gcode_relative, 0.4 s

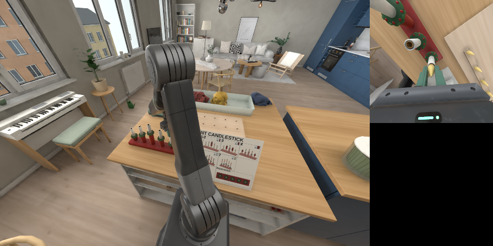R 445 258 175, 0 0 -100, 88 -48 0, 17. Base. Head 15 40. Camera -86 22 755, 74 19 -64, 25 -97 0

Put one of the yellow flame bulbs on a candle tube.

G91 G1 X0.4 Y0.9 Z-0.4 A-0.3 B0.0 C-2.9 S31.9
